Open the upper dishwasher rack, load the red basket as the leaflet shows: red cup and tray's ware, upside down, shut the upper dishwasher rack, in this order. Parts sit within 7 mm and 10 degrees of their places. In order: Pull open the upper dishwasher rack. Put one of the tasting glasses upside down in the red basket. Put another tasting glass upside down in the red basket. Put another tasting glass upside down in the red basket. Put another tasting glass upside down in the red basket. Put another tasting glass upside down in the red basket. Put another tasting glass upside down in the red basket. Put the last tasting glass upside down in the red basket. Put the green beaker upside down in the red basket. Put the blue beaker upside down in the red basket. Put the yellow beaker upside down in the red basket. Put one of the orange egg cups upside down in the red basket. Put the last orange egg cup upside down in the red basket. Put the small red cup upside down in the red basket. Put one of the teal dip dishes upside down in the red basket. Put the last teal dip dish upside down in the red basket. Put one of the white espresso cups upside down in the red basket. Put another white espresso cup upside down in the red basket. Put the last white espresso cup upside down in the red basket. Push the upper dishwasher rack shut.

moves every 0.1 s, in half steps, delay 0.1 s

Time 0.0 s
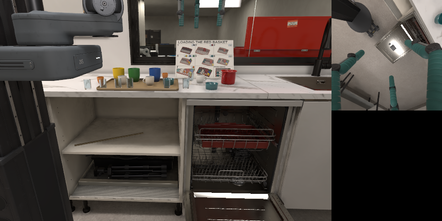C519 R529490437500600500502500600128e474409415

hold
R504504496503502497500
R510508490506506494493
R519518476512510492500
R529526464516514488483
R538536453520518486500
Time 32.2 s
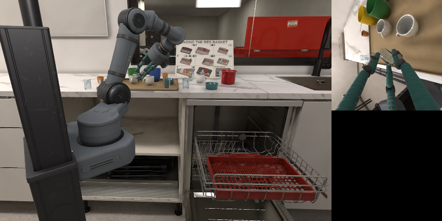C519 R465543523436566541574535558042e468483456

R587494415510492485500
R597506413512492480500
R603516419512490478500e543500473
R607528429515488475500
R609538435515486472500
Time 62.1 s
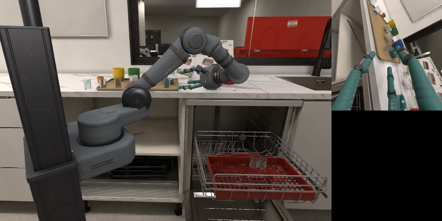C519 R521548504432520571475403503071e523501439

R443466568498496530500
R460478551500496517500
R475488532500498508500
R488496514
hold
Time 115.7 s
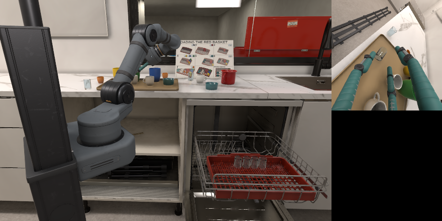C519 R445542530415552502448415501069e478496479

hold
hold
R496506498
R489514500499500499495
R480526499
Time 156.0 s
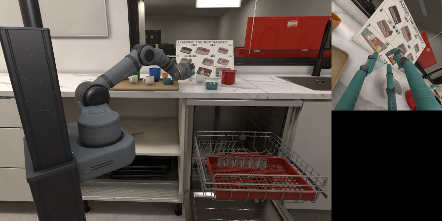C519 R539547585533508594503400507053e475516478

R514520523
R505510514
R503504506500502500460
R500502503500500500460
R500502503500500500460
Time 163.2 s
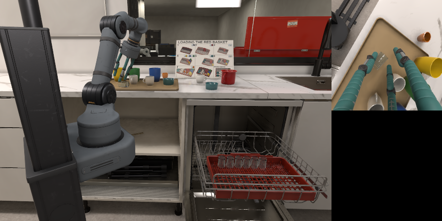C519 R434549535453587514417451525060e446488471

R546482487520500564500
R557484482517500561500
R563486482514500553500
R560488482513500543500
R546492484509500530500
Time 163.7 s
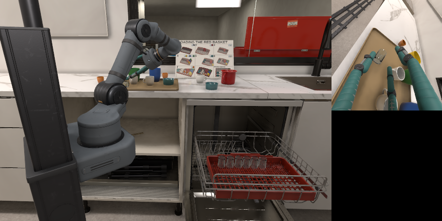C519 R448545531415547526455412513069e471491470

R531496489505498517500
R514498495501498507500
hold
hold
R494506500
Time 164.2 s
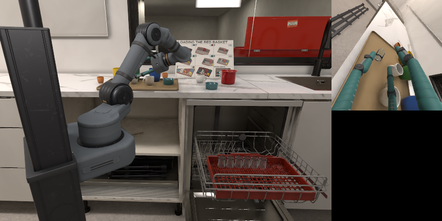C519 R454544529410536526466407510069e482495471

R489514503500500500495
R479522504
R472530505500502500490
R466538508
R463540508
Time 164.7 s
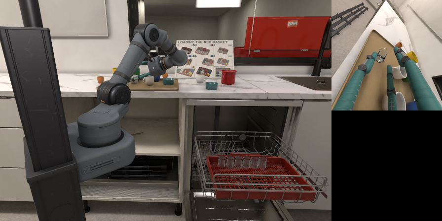C519 R449549530410535527466406510059e480495472

R469534508499500499500
R477524505
R487514504
R494508503500500500460
R496504501500500500460
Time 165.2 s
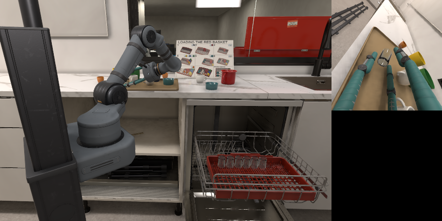C519 R442556532411536527466407511058e476497475

R497502500500500500460
R499500499499500499460
R500500500499500499460
R500500500500500500460
R500500500500500500460
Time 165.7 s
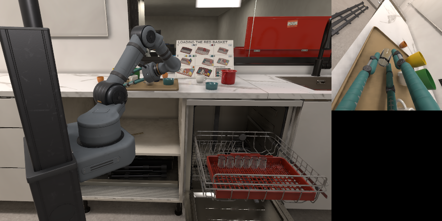C519 R442557532411536527466407511042e476497475

hold
hold
hold
R500492500
R503482497
R507464493
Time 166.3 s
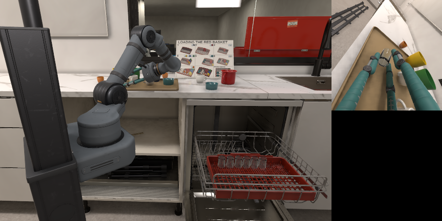C519 R442556532411536527466407511042e476497475

R510452488
R510456488
R509470492501500501500
R504484496
hold
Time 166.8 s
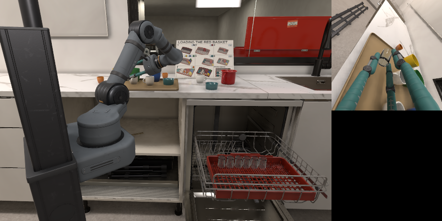C519 R444546529411536527465407511042e475492470

hold
hold
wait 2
R501500499
R506496489493504501500
R513490473484508501500
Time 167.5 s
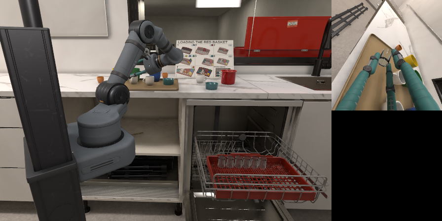C519 R444546529411536527466407511042e475492470

R530486450469514502500
R546484429455522502500e497480453
R566488415442528503500e503480448
R580496410433534505500e518484452
R597510416430540508500e535492461
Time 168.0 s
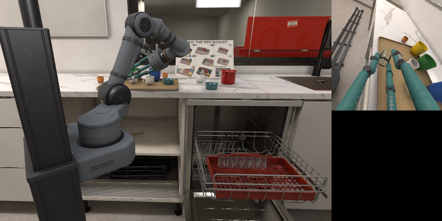C519 R457542512417546530474419553042e474487459

R605522422429542507500e546502470
R608532431432544507500
R611540436433548505500
R612548443436552505500
R612554449439552506500
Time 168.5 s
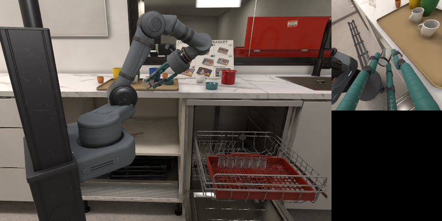C519 R486550492426561530512468594042e486487450

R612560452440554504500
R612566455443556504500
R610570462448560503500
R608574466449560502500
R605580469450562503500
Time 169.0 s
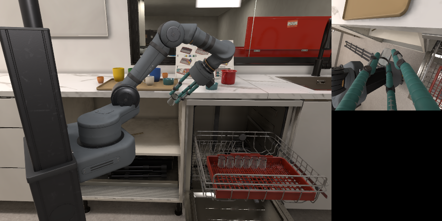C519 R515567481438573530559518578042e504495447

R604586473452562502500e552562497
R601590479456564500500e547564497
R594594483459564500500e545562496
R591600485462564500500e541568497
R587604489465566501500e535576499
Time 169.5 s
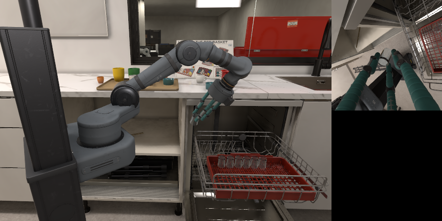C519 R542591474452583528588544520042e520512445

R581610495466566499500
R574612499470564498500
R564610503473558498500
R554604507477554497500
R539588510483544497500
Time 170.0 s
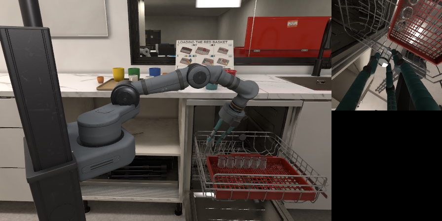C519 R561620474466590526580543457042e530533445

R528568509489534497500
R517546506492522497500
R508528506496512498500
R504512504499506499500
hold
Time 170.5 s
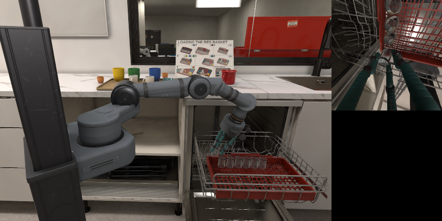C519 R566634475473593526567538436042e532545447

hold
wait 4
R500502500
R500506500
R499512501497500500500
R499526501
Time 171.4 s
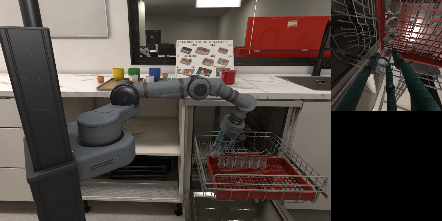C519 R566635475473593526567537436042e532546447

R500538503497500497500
R500546503499500499500
R499548501
R499544499
R501532499
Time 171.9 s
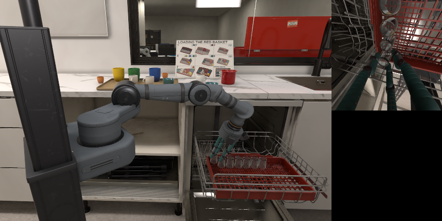C519 R566645476473593524567536436042e533553448

R501518499499500499500e499522501
R500510500e494510503
Re499502501
hold
hold
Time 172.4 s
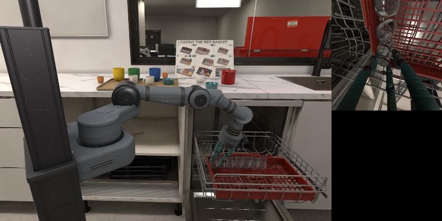C519 R566649476474594524568535435042e532556448

hold
hold
R500502500499500499514
R500502500500500500505
R500502500
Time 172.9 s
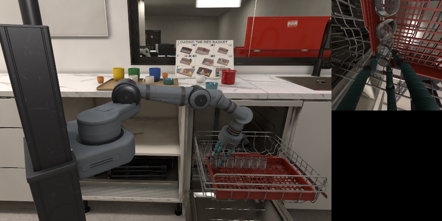C519 R566650476474594524568535436043e532557448

hold
hold
hold
R500496500
R501490499
R503476497500498500500
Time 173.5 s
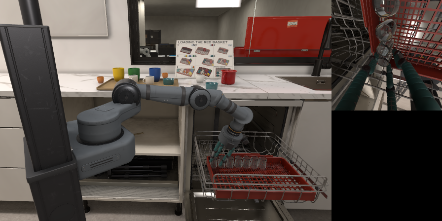C519 R566649476474593524568536436047e533557448

R504464496501496499500
R503452492507490499500
R502442490513480499500
R496428490523468495500
R489414491530456491500
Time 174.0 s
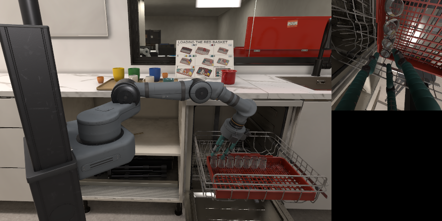C519 R567637474473592528575539447047e533549446

R479398495538446488500
R470388501544440486505e488432470
R460384507549438481500e482432473
R450382514551436479512e481432477
R441382520553440477500e474432481
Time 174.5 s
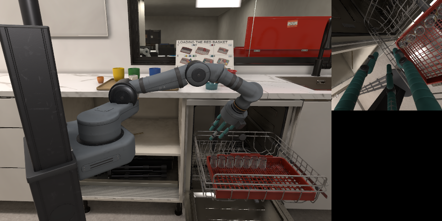C519 R559608474467582546594534508053e529530438

R439386525553444474513e465434486
R431392532550448472500e458440496
R428396538550450472513
R424400545549454470500
R422406546549460470511
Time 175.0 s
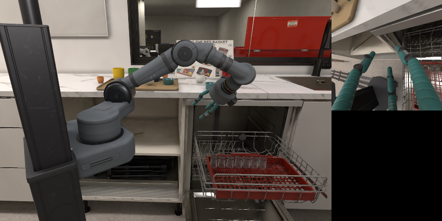C519 R541578481460566564580491559075e517511436

R419410552547462469500
R418412556547464469511
R415418561545468469500
R415424564543472470512
R412428570540476470500
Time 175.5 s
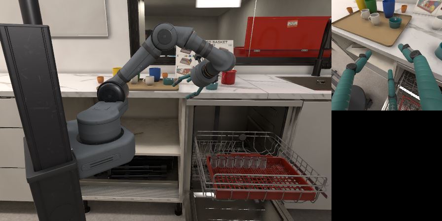C519 R519555496456549575548442566092e499498439

R412434573539478471511e424474525
R410440574536480471500e424480522
R412446578533484474510e424484522
R412452581532486475500
R413458583529488478507
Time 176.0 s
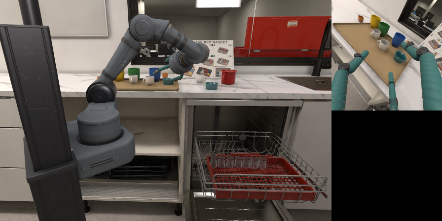C519 R495538516454534582518413546111e478490445

R416464588526492478500
R416472591523494481500
R416478594520496484500
R418484597516496485500
R421492600513498488500
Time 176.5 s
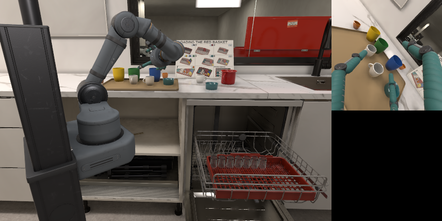C519 R472530541453524585497403526115e461487452

R424498600510500490500
R434504590506500494500
R444506578504502496500
R463506557
R476504536503502500500
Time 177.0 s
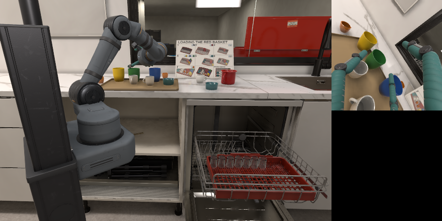C519 R453530565452522585490402519115e452489462

R491502517
hold
hold
hold
hold
hold
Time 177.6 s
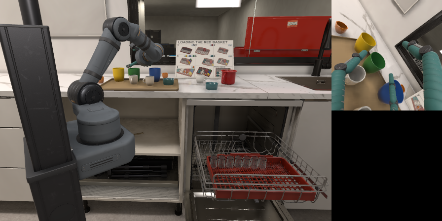C519 R451530568453521586490402518115e451490464

R498506504
R496512510500500500494
R491520520
R488526528499500499491
R486532532e497524523
R485532531
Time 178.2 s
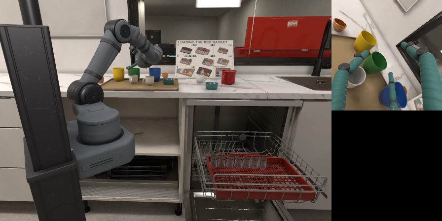C519 R449534572453521586490402518106e451492467

R487528527
R491520522
R494512511500502500500
R496506504500502500460
R499502501500500500460
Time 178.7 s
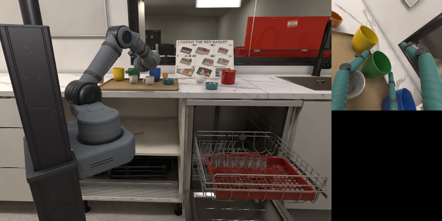C519 R446541578453521586490402519106e451497472

R500502503500500500460
R501502501500500500460
R500500500500500500460
R500500500500500500460
R500500500500500500460
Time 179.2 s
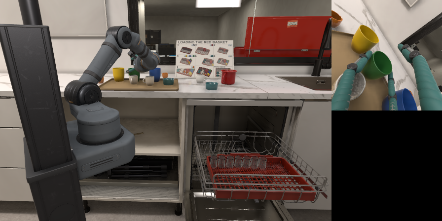C519 R446541579453521586490402519088e451498473

R500500500500500500460
R499496499
R499488499
R496472496
R490456490
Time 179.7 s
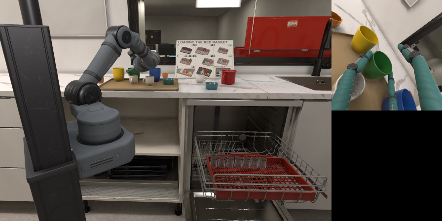C519 R446540579453521586490402519088e450497472

R486454488
R488462490
R492476494
hold
R500498500
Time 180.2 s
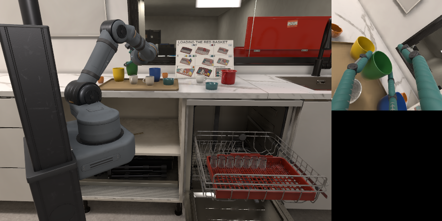C519 R443530576454522586490402519088e447492468

hold
hold
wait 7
R500490497499500499500
R502476496497500494500
R499456490493498487500
